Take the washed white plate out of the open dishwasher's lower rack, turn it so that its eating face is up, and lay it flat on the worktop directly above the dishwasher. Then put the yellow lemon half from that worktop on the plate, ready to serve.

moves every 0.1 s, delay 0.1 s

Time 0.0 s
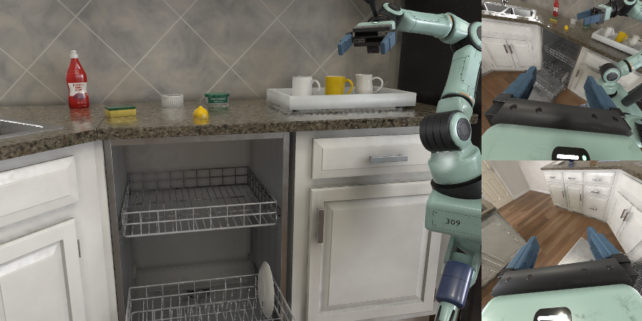C515 R571502520451535420415503553094e670496588 L632507433432529567571501571094e714488455

hold
R497506501502499500500
R493515503506498500500
R486530506512497499500
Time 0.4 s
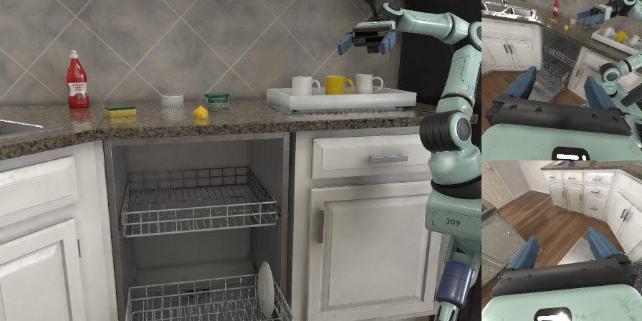C515 R571502520451536420415502553094e669496588 L632507433432529567571501571094e714488455

R479544509518495499500
R474554511522494499500
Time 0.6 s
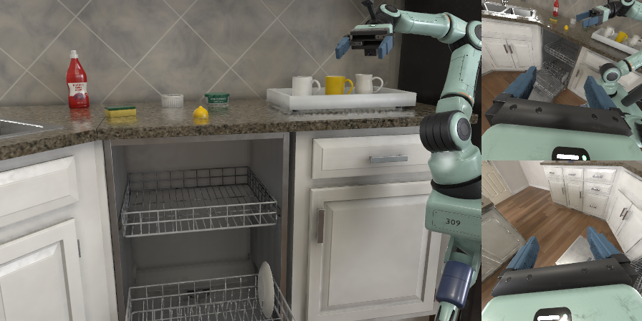C515 R569507521453542422414499552094e666494587 L632507433432529567571501571094e714488455

R472558512523493499500
R472558513524493498500
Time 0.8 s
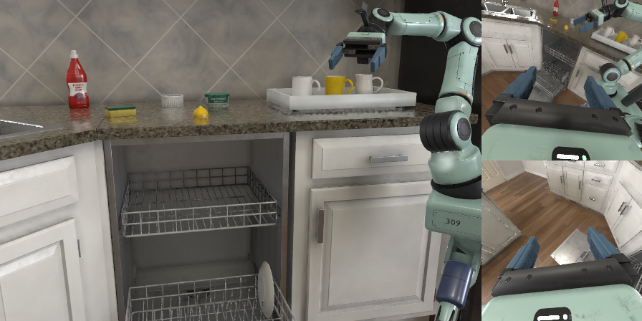C515 R564516522456551426412493548094e660491586 L632507433432529567571501571094e714488455

R472558513524493498500e461482487
R472558514524494499500e459483484
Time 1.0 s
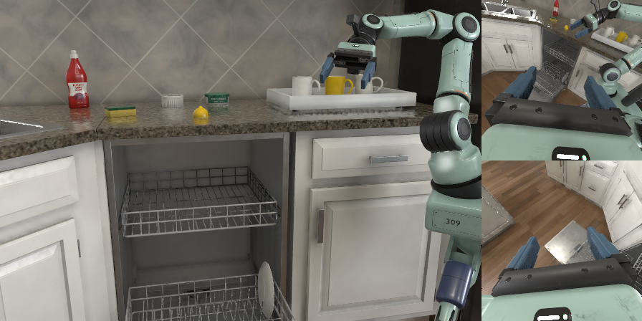C515 R559526524459561432410487543094e654487584 L632507433432529567571501571094e714488455

R472558514524494499500e458485482
R472558514524494499500
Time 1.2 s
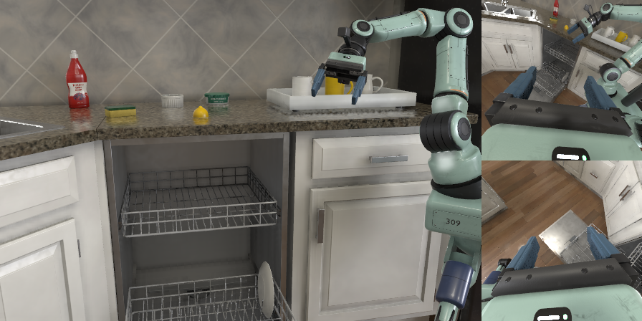C515 R555536526462570440409482537094e647485581 L632507433432529567571501571094e714488455

R472557514524493499500
R471557515524493499500
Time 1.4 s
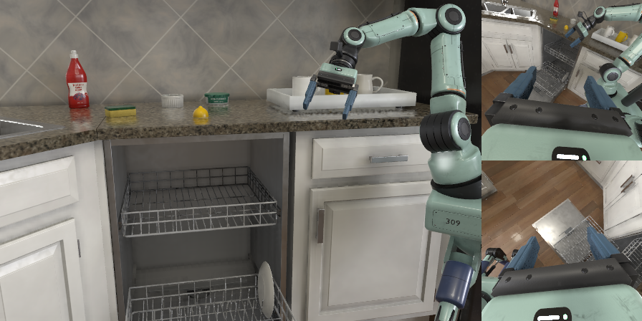C515 R550545529464578448407478531094e639482577 L632507433432529567571501571094e714488455

R472558516524493499500
R472560516524494499500
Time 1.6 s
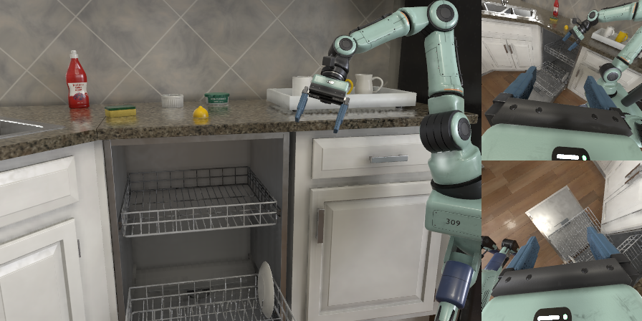C515 R545555531467584458406474523094e631481571 L632507433432529567571501571094e714488455

R472562517524494499500
R473563519524494499500
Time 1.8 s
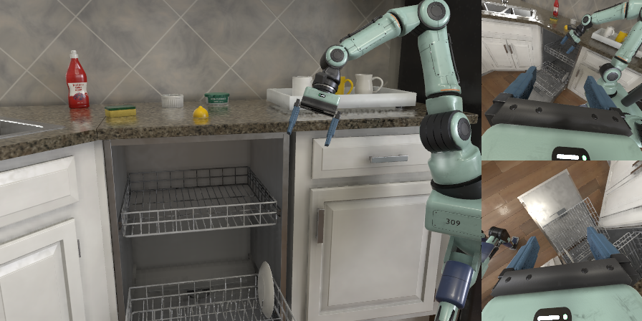C515 R541565533468590469405472516094e623480565 L632507433432529567571501571094e714488455

R474565520523494499500
R476566521522494499500
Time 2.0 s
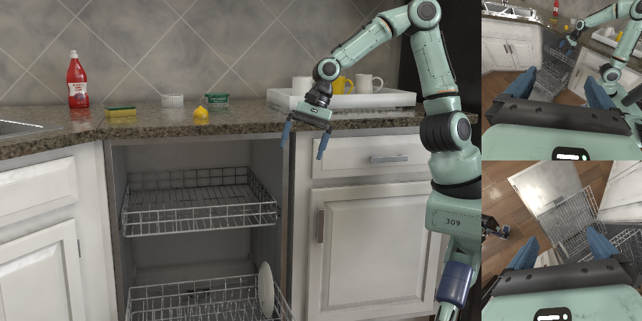C515 R536575536470593480405471509094e613481558 L632507433432529567571501571094e714488455

R477567521521494500500
R478567522520494500500
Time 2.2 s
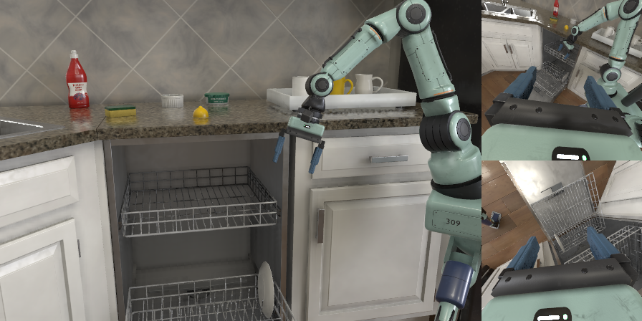C515 R532586540471595491404471502094e604484551 L632507433432529567571501571094e714488455

R480567522518495500497
R482567523517496499500
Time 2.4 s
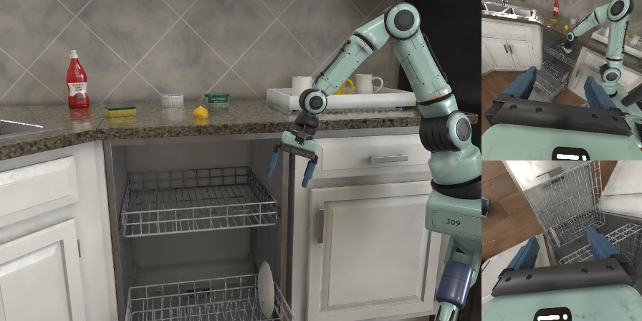C515 R528597543471596501404471495094e595489544 L632507433432529567571501571094e714488455

R484567523516496499497
R486567524515496500500
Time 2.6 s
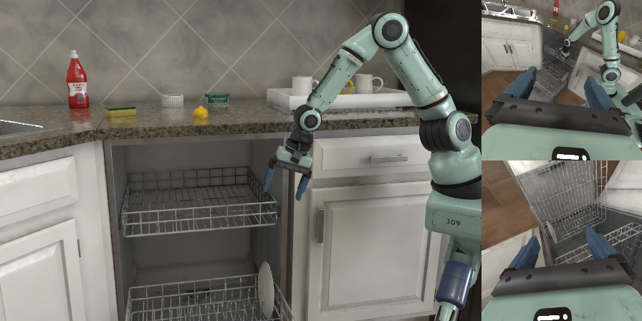C515 R525608547471595509404472490088e586496537 L632507433432529567571501571094e714488455

R487567524514496500500
R489567524513497500500
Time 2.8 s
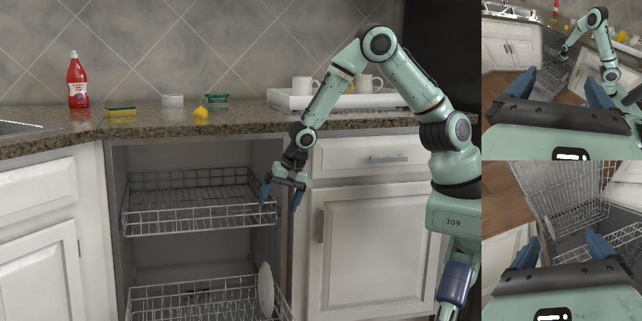C515 R523620551471594517405474485088e578504531 L632507433432529567571501571094e714488455

R490568524512497500496
R492568525510497500500
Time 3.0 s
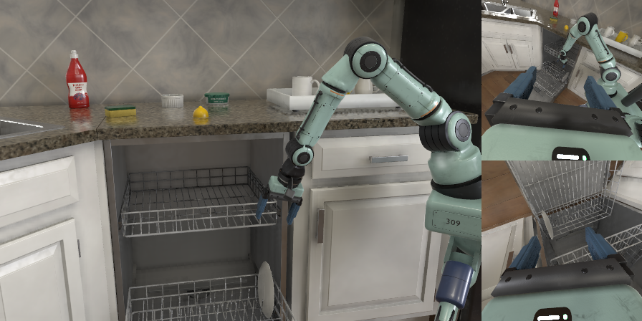C515 R521631555471593523405475481084e572515526 L632507433432529567571501571094e714488455

R493568526509497500500
R495567525509498500500
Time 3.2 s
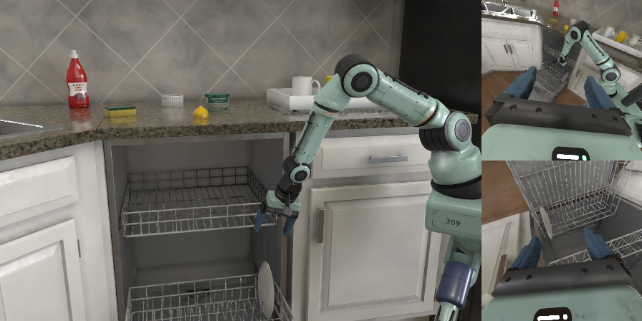C515 R519642559471591528405477477084e567526523 L632507433432529567571501571094e714488455

R495567525509498501497
R496567525508498501500
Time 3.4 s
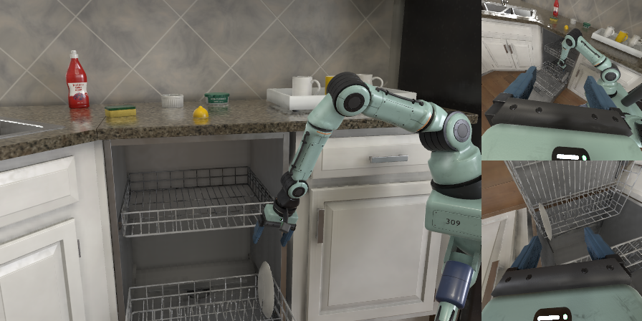C515 R518653563471590533406479475081e563538520 L632507433432529567571501571094e714488455

R496567525508498501500
R496561523507498500500
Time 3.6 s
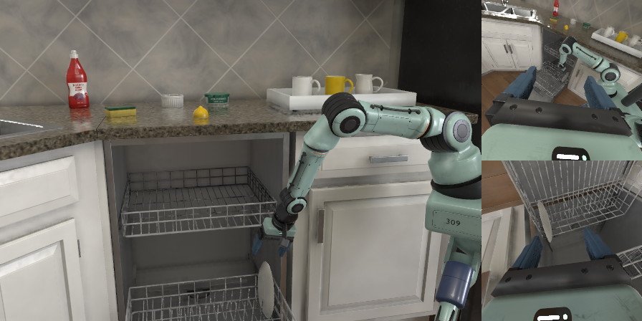C515 R517664567470588536406479472081e562551520 L632507433432529567571501571094e714488455

R497550518506499500500
R498533512504499500500
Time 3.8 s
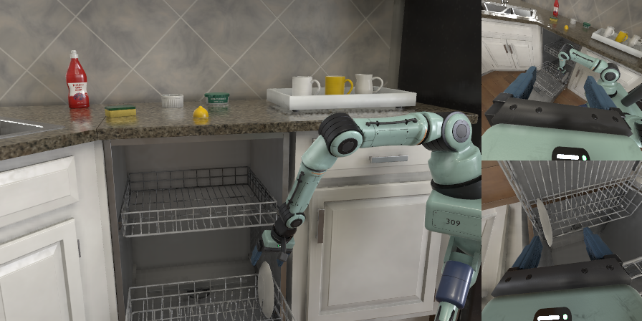C515 R517675571470587540406481470081e562562519 L632507433432529567571501571094e714488455

R499517506
hold
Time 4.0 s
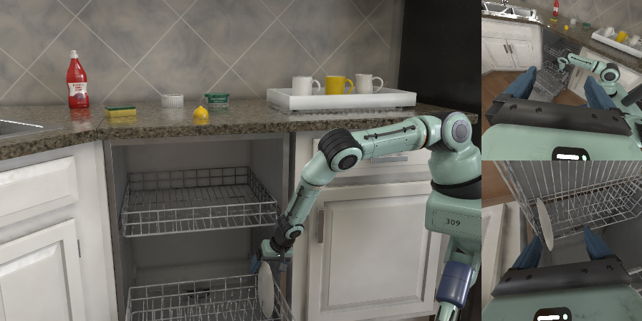C515 R516680573469586542407482469081e562567519 L632507433432529567571501571094e714488455

hold
hold
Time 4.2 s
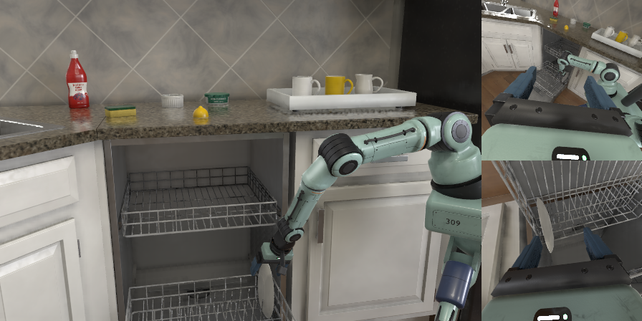C515 R516681573469585542407481469081e562568519 L632507433432529567571501571094e714488455

R502503505500499502491
R505506510499498505477
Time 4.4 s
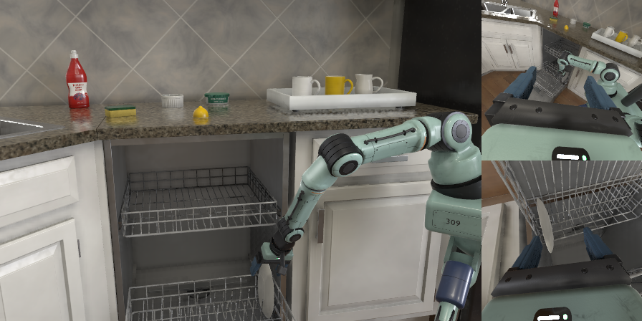C515 R516681573469585542407481469081e562568519 L632507433432529567571501571094e714488455

R510510519499496508500
R513513524498494511485
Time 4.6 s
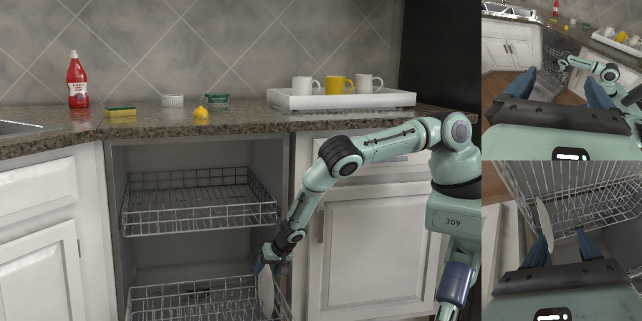C515 R517682576465584541408477468058e562569520 L632507433432529567571501571094e714488455

R516515528498493512500e502526512
R515516529498493512490e503530515
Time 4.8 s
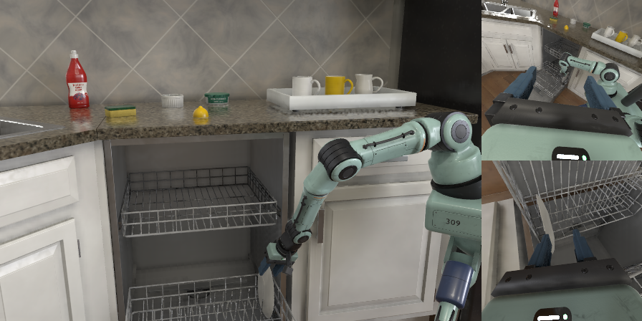C515 R520685580458582538411471464043e562573522 L632507433432529567571501571094e714488455

R511517526498494511500e504531517
R506518522498496508497e505530517
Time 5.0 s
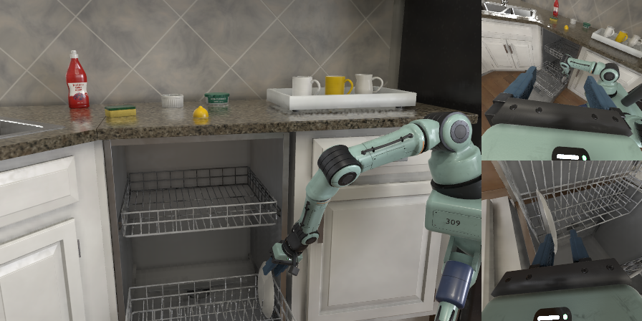C515 R522687585451580536415465461033e563578525 L632507433432529567571501571094e714488455

R499518516499497505500e505525515
R494518511
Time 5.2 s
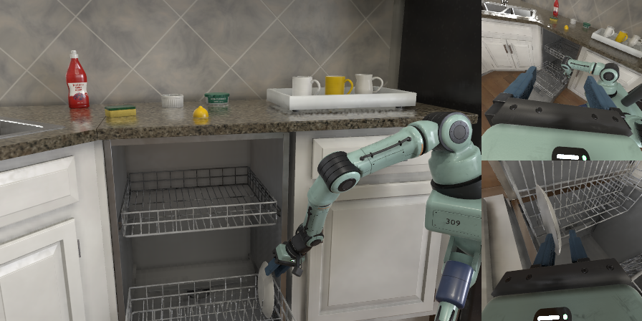C515 R522690588447578534417461460030e564583527 L632507433432529567571501571094e714488455

R492515508
R492511505
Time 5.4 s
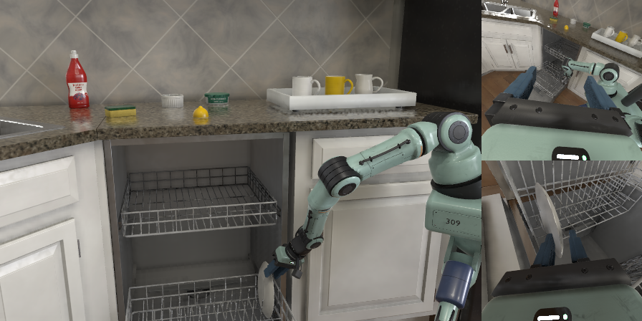C515 R521693590447578533417461460030e564586530 L632507433432529567571501571094e714488455

R495506503
R498503501500500500497
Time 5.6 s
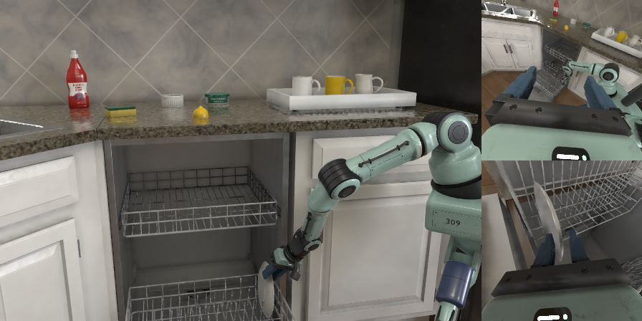C515 R520695590447578533417461460030e565587531 L632507433432529567571501571094e714488455

hold
R500500500500500500493
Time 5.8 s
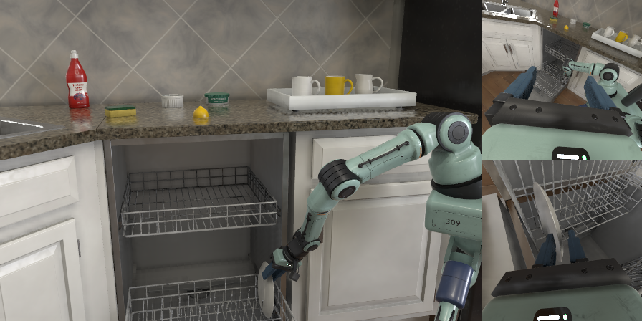C515 R520695590447578533417461460027e565587531 L632507433432529567571501571094e714488455

hold
R500500500500500500480
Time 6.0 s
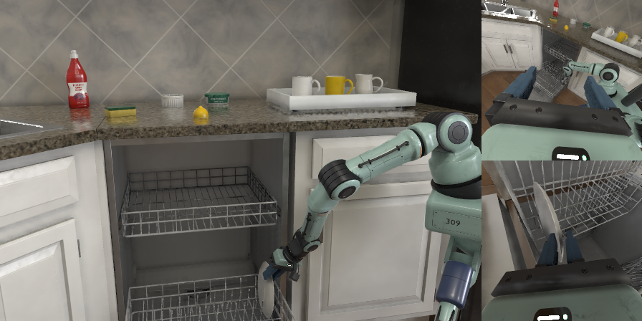C515 R520695590447578533417461460020e565587531 L632507433432529567571501571094e714488455

hold
hold
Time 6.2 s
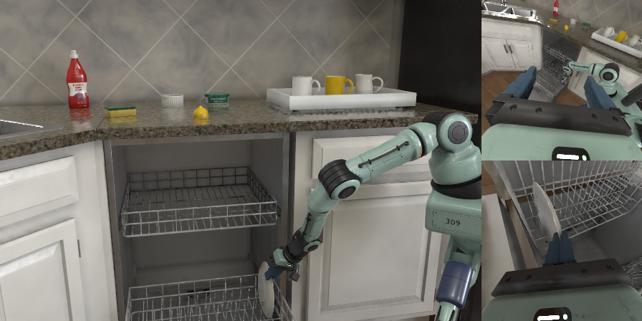C515 R519695590447578533418461460004e565587531 L632507433432529567571501571094e714488455

hold
R500500501500500500500
R500499500
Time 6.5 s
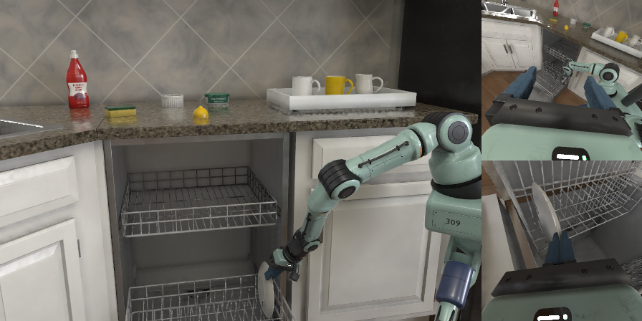C515 R519695590446578533418460460004e565587531 L632507433432529567571501571094e714488455

R501492498503500501500
R501484494506501501500
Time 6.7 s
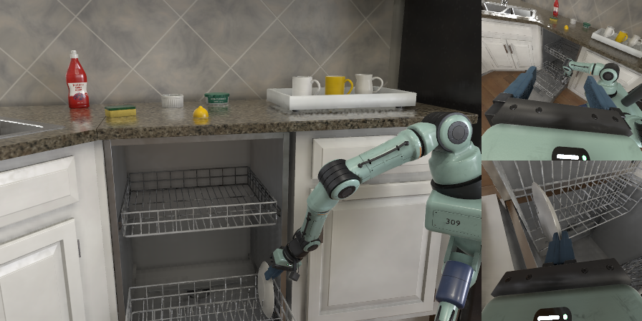C515 R520695590447578533418461460004e565587531 L632507433432529567571501571094e714488455

R501471488511501502500
R502461484514500503500
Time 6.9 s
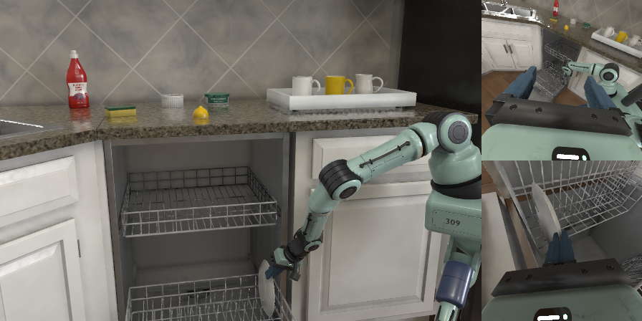C515 R520691589446576537418462458004e565586526 L632507433432529567571501571094e714488455

R503454478516499502500
R503453474516498500500e522485436
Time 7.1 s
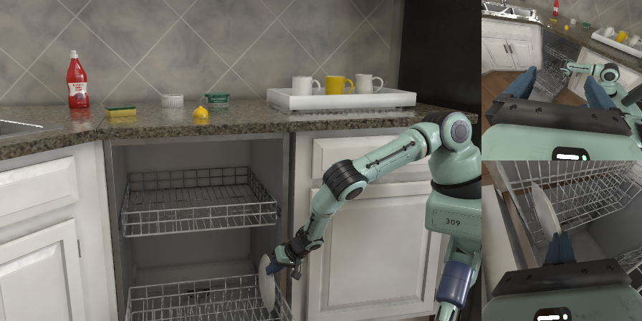C515 R521684586445571543418464455004e568584516 L632507433432529567571501571094e714488455

R502455463515497494500e524479438
R503458454514495488500
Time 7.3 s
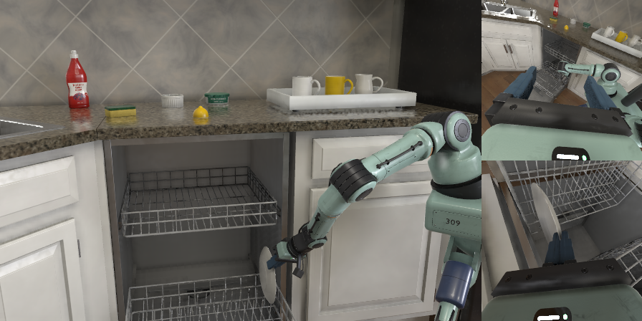C515 R521677581446568549418470451004e571581506 L632507433432529567571501571094e714488455

R502460446513494484500
R503462443512493481500
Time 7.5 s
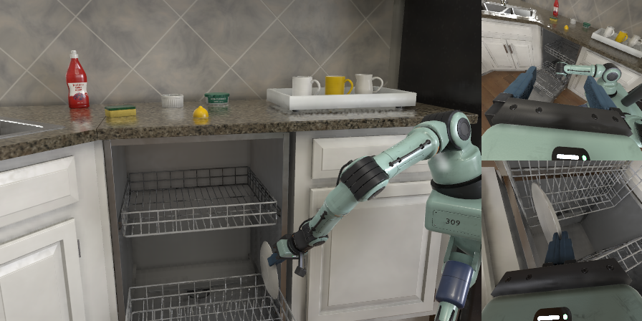C515 R522670572450569552418481446004e576574497 L632507433432529567571501571094e714488455

R503463441512493480500
R503463441512493480500
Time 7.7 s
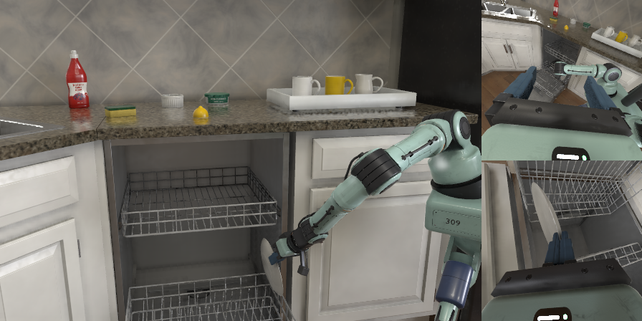C515 R523664562456571555418494443004e580568490 L632507433432529567571501571094e714488455

R503463441512493480500
R503463443512493481500
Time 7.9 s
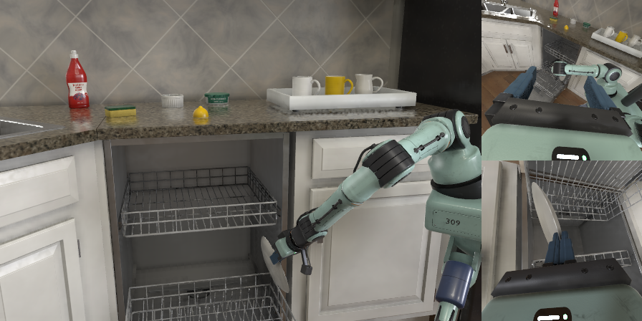C515 R523658553462572558421507440004e585562484 L632507433432529567571501571094e714488455

R502468451510494483500
R502475462508495487500
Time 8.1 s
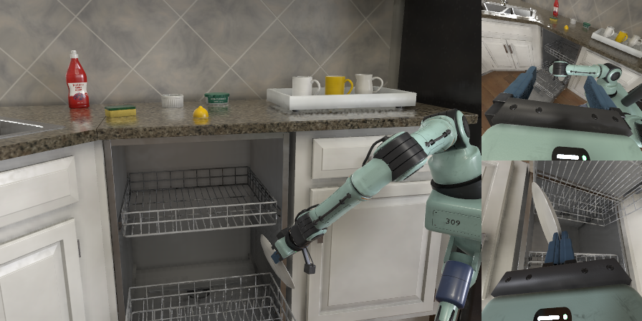C515 R524652543468572562424519438004e589557480 L632507433432529567571501571094e714488455

R501485478505497492500
R500493489
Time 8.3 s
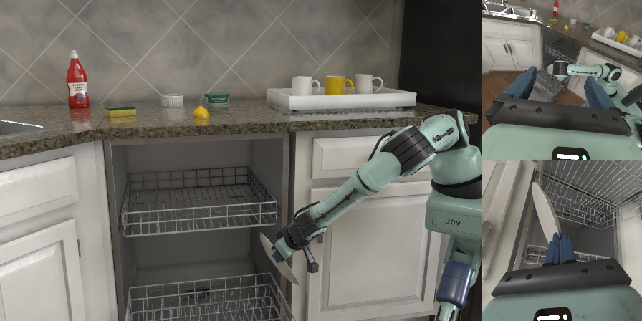C515 R524649538470572563427526437004e591555479 L632507433432529567571501571094e714488455

hold
R500499499501499500500
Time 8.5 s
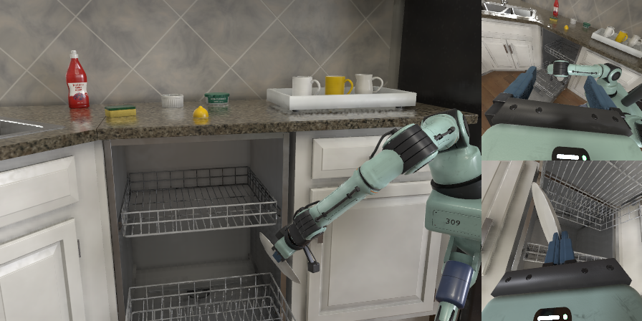C515 R524648538471572564428527436004e591554479 L632507433432529567571501571094e714488455

hold
hold
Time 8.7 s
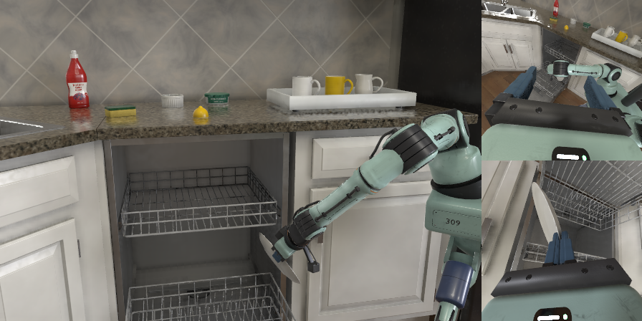C515 R525648538471572563428527436004e591554479 L632507433432529567571501571094e714488455

R500499500502500500500
hold
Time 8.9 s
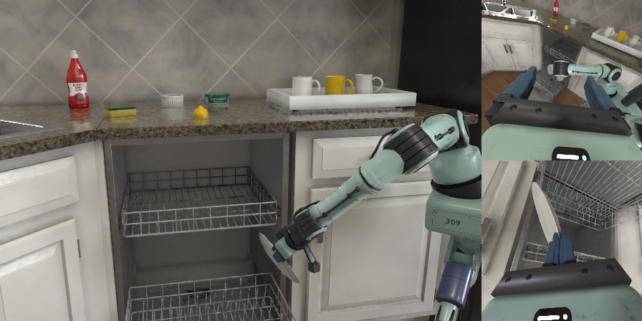C515 R525648538471571563428527436004e591554479 L632507433432529567571501571094e714488455

hold
hold
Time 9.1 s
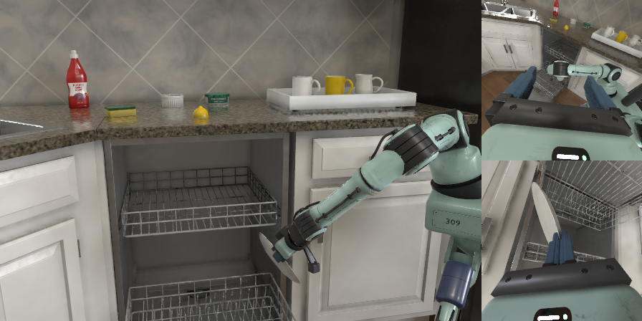C515 R524648538471571564428528436004e591555479 L632507433432529567571501571094e714488455

R500497500 L500498500
R500493500e499492500 L500493500e500494500
R500485499e499485499 L500486500e500487500
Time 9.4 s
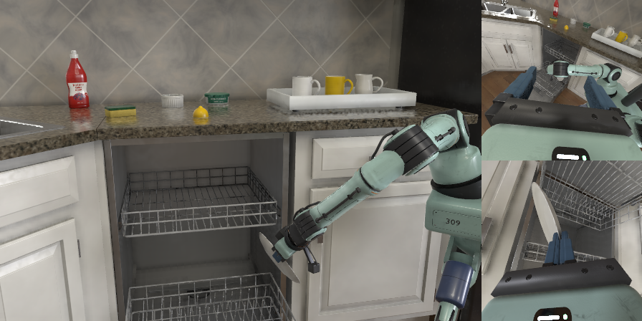C515 R524648538471571564428528436004e591554479 L632506433432529567571501571094e714488455

R499477499e500478497 L500477500e501479499
R499469499e501473495 L500471499e501474499
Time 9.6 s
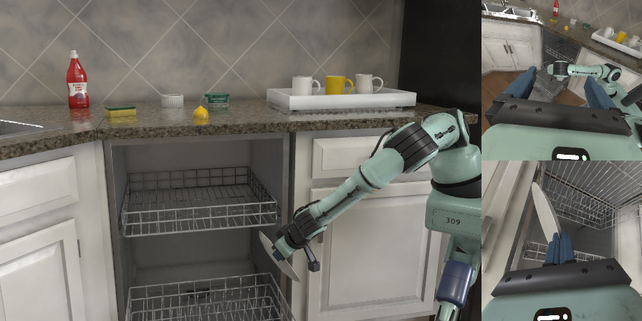C515 R524646538471571564428528436004e591551479 L632504433432529567571502571094e714485455

R499466499e501470494 L500467499e500472499
R500467499e501470493 L500468499e500471499
